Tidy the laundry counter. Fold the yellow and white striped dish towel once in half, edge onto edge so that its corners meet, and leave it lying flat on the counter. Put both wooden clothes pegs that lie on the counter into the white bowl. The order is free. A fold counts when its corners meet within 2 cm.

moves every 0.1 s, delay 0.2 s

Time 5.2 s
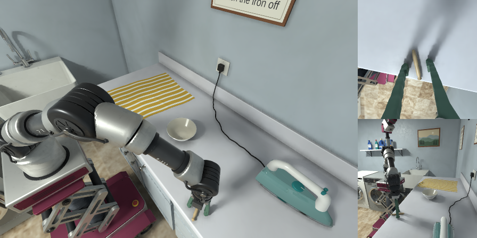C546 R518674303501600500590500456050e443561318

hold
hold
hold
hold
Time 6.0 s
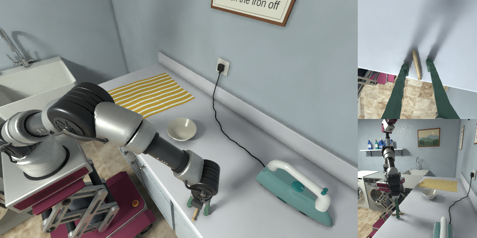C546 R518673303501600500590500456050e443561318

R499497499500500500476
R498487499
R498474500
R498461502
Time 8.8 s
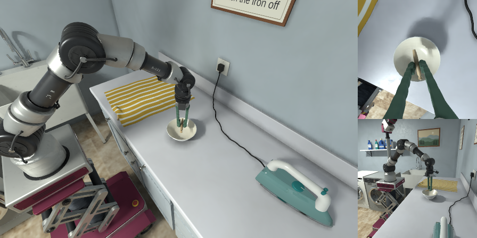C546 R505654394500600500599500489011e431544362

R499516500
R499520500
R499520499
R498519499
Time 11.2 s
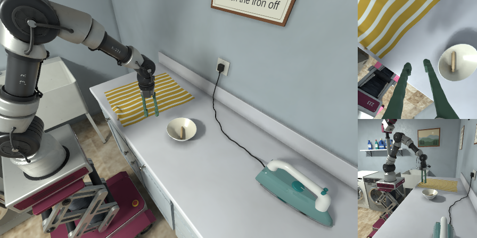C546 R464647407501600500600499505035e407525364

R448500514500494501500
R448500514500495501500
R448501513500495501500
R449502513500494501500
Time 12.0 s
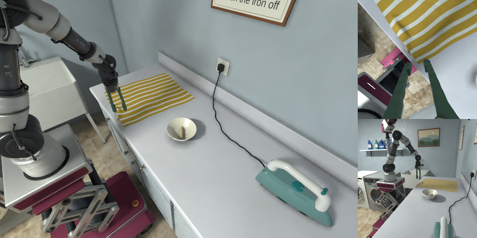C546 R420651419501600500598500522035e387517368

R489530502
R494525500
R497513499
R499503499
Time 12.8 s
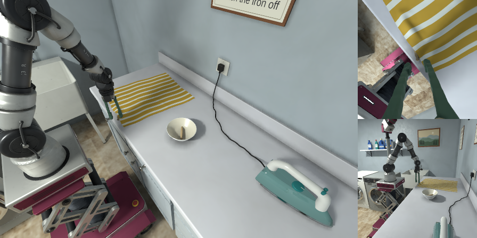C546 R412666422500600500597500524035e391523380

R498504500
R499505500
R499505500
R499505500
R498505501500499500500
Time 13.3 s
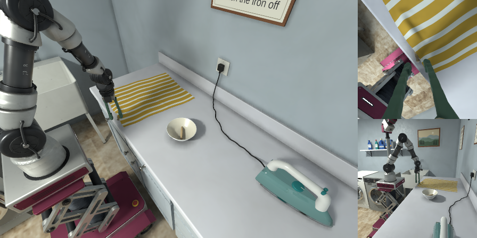C546 R412668422500600499597500524035e392524381

R498505501
R498505500
R499505500
R499505500
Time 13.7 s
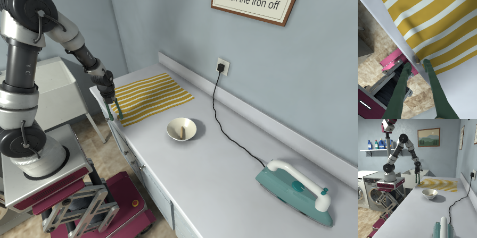C546 R412670423500600499597501525035e393525384

R499505500
R499505499
R499505499
R499500499
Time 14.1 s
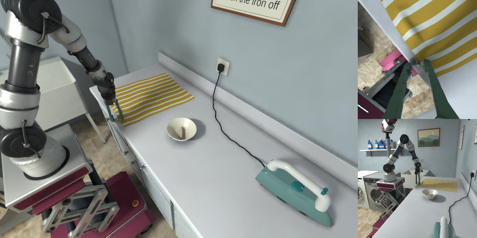C546 R412673423500600499597501525035e394527386

hold
hold
hold
hold
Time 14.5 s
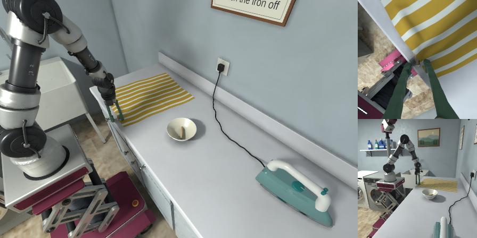C546 R412673423500600499597500525035e394527386

hold
R499499499
R498498499
R498496499501500500491
R497496499
R496498498500500500483
R496500499
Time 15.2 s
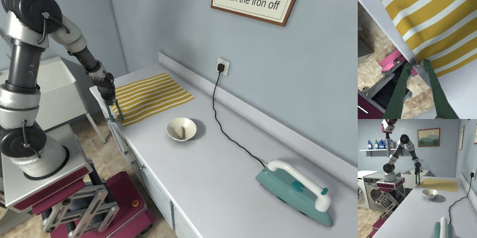C546 R412672423500600500597500525029e394526385

R497500499
hold
R498499499
R498499499500499499488
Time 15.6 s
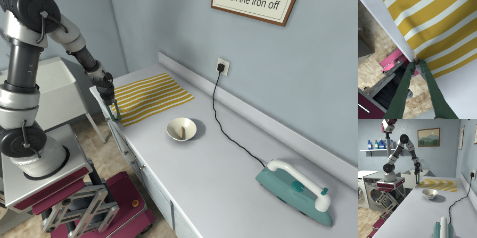C546 R411672423500600500597500525012e394526385

hold
R499500499500500500500
hold
hold
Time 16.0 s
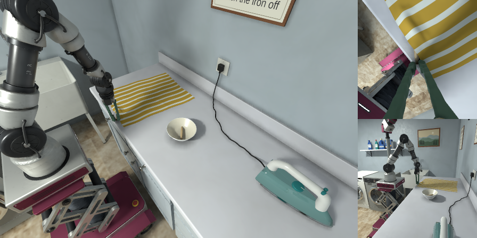C546 R411671422501600500597499526003e392525385

hold
hold
R500504496
R501504492
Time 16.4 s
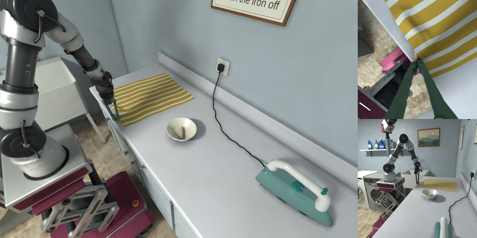C546 R411671422500600500597500526000e393525384

R502504487
R503503485
R502501490
R500500496
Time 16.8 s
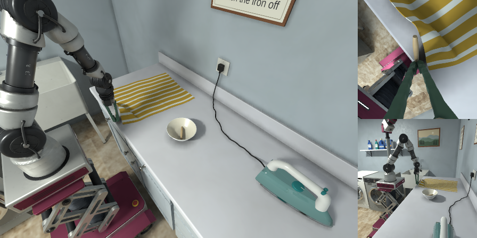C546 R411671420500600500597500526000e393525383

hold
hold
hold
hold
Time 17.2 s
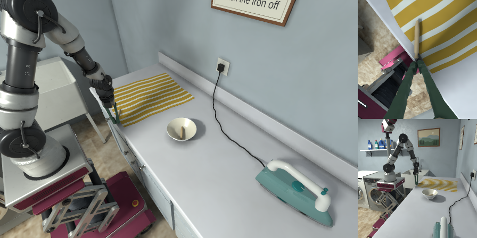C546 R412672417500600500597500526000e394525382

hold
R499489498
R499480500500501500514
R497480510500504500500
R497487522500509500531
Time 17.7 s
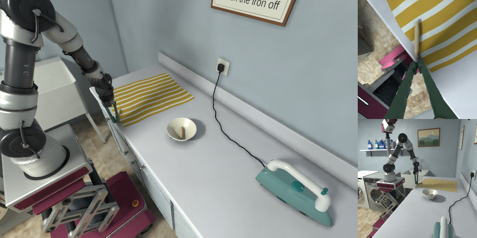C546 R412669417500600500597500525000e393524381

R497494532500512500500
R496500533500513500507
R497506526500510500500
R498511516500506500500
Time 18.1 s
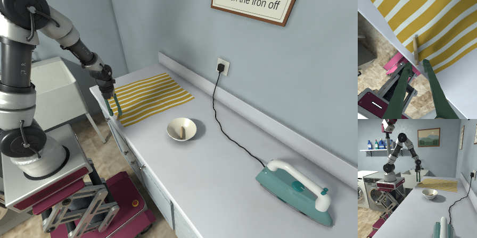C546 R412664428500600500599500511035e390523381

R499508507
hold
R498499499
hold
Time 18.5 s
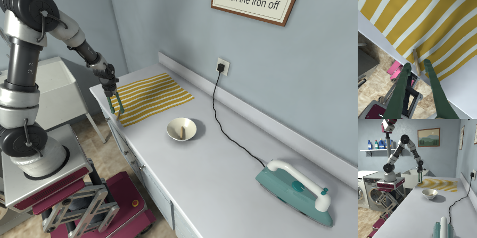C546 R411668434500600499600500504037e391527388

R499500499500501500500
R499505499
R498509498501501499500
R498510498501501499500
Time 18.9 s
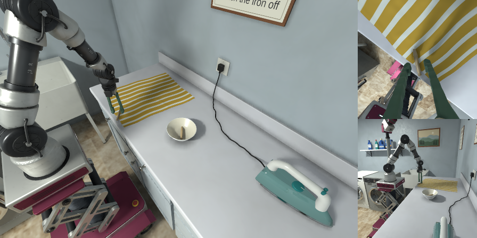C546 R411668434500600500600500503037e391527388

R499508499
R499505499
R499501500500500500500
hold
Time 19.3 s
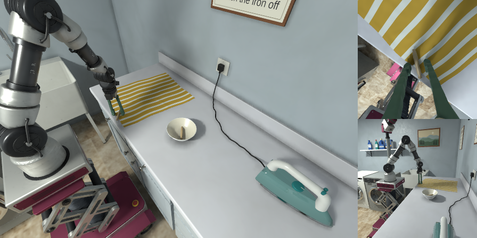C546 R411672434500600500600500502037e391528391

R499499499500500500485
hold
hold
hold
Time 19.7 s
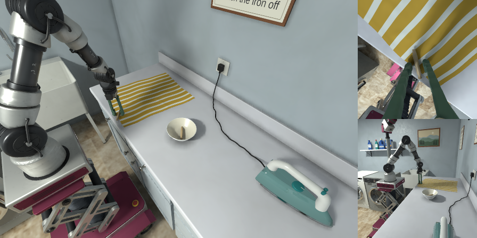C546 R411672434500600500600500502022e392529391

R498499499500500500478
hold
hold
hold
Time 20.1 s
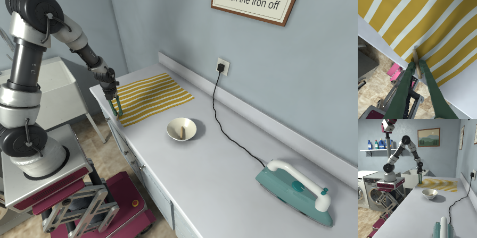C546 R411672434500600500600500502011e392529391

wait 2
R499498500
R499494500
R499488499
R499481498
R499477499
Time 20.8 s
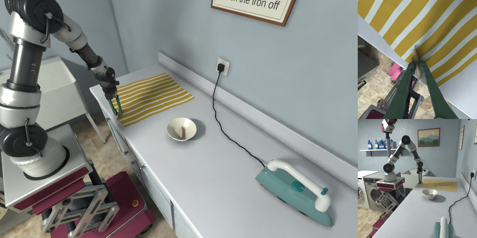C546 R411671434500600500600500502010e391528391

R499484499
hold
hold
hold
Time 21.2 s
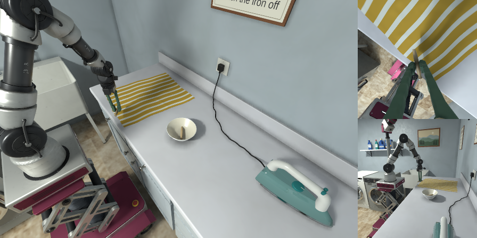C546 R411663434500600500600500502010e389524385

hold
R500487499
R503473498
R513465493500502500500
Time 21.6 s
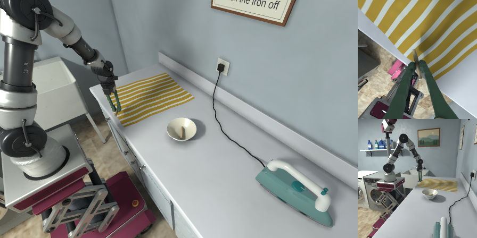C546 R411664434500600500600500502010e389524385

R525466488500504500500
R537476484500505500500
R544487481500507500500
R547495480499508500500
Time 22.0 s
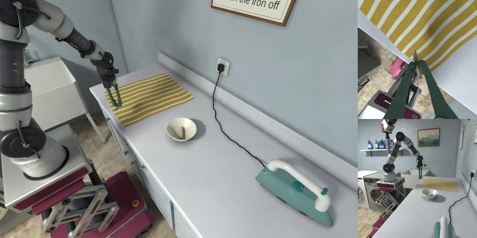C546 R417650431500600501600500499010e386519375

R547498480500508499500
R548499480500507499500
R547500480500507499500
R548500479500507499500
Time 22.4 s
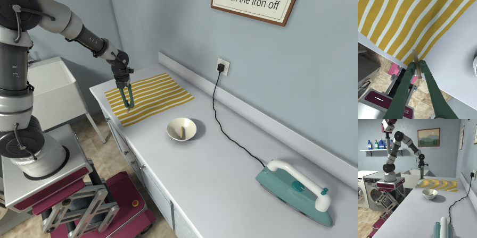C546 R438647422500600500599500487010e393520371

R548499479500507499500
R547499479500507500500
R547499480500508499500
R547500480500508499500
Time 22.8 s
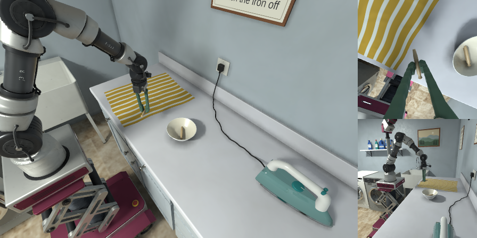C546 R459647413500600500597500477010e403524369

R547500480500507499500
R547499479500507499500
R547499479500507499500
R546503480500508499500
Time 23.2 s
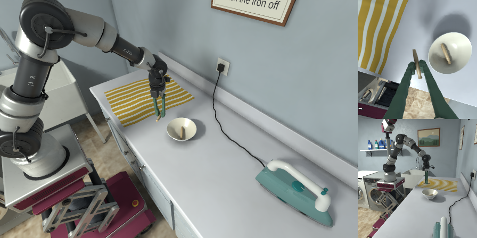C546 R480647405500600500594500466010e414530367

R542507482501508499500
R529514487
R514518492500501499500
R503512497
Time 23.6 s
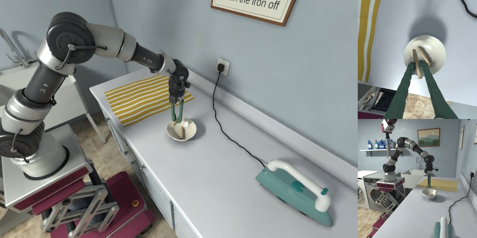C546 R501649396500600500589500455010e426539366

R499503499
hold
hold
R499509500
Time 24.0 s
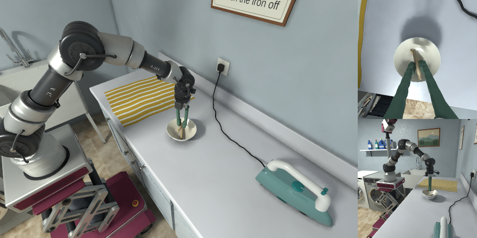C546 R505654394500600500589499454010e430543366

R499519500
R499522499
R499519499501500500521
R499511499
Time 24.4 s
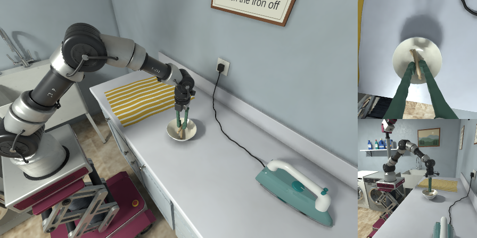C546 R505658394500600500589500455010e432545366

hold
hold
hold
hold
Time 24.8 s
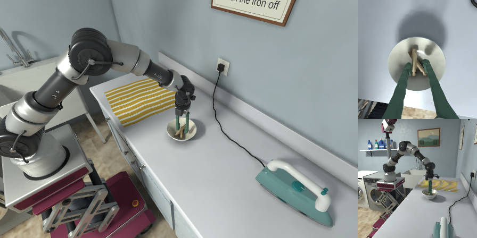C546 R505664394500600500589500455031e434548366

R498485499
R498471500500501499503
R498461507501502499503
R497461518502503498500
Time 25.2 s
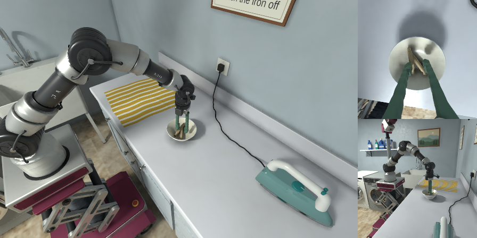C546 R505662394500600500589500455031e433547366

R496474534505506496500
R495489547508509494496
R494498553509510493500
R495500554509510493500
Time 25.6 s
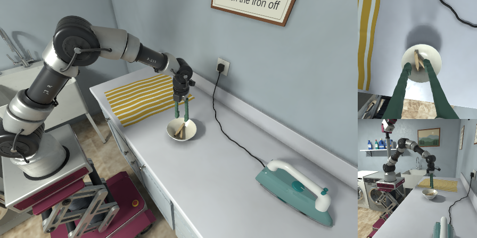C546 R504647403504600504586498450034e427540368

R494501554509511493500
R495501553509511493500
R496501554509510492500
R498503553510510492496
